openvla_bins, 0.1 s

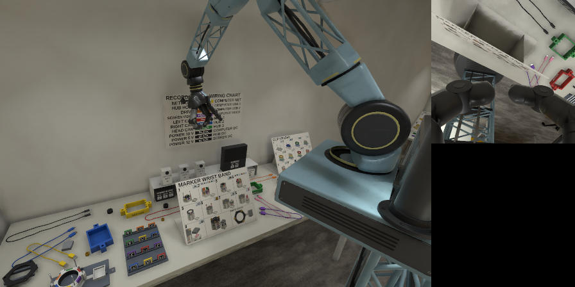R -63 -80 1027, 15 93 33, 54 -35 77, 14, tips 0 -21 158, 30 124 158, 0 16 159, -30 124 158. Base. Camera 1636, 5 -92 -39

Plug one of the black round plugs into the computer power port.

128 135 131 128 128 128 23 128 128 128 128 128 128 128 128 128 128 128 128 128 128 128
